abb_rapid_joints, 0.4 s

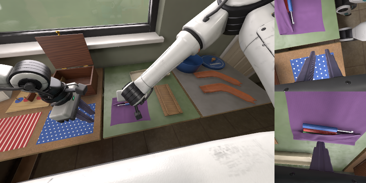R joints 112 5 -130 117 -123 62 -54, 462 -33 51, 57 -1 -82, 3 100 1, 0. L joints 118 50 -125 128 -80 62 -20, 349 169 89, 0 -14 -99, -100 1 0, 28. Torso joints 304. Base. Head -10 52. Camera 144 -13 496, 61 -11 -79, -17 -98 0
T_ROB_R: MoveAbsJ [112.4,5.3,-129.5,117.3,-122.6,62.3,-53.8], vmax, fine, tool0;
T_ROB_R: g_MoveTo 0.0;
T_ROB_L: MoveAbsJ [118.1,49.7,-124.9,128.4,-80.4,61.6,-19.8], vmax, fine, tool0;
T_ROB_L: g_MoveTo 28.1;
Set_torso [303.9];
Set_base [0.0,0.0,0.0];
Set_head [-10.1,52.0];

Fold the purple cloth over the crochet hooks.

T_ROB_R: MoveAbsJ [113.1,8.6,-126.7,116.3,-114.7,63.2,-51.8], vmax, fine, tool0;
T_ROB_R: g_MoveTo 15.0;
T_ROB_L: MoveAbsJ [117.9,49.3,-124.7,127.9,-80.2,61.6,-19.9], vmax, fine, tool0;
Set_head [-10.2,52.0];
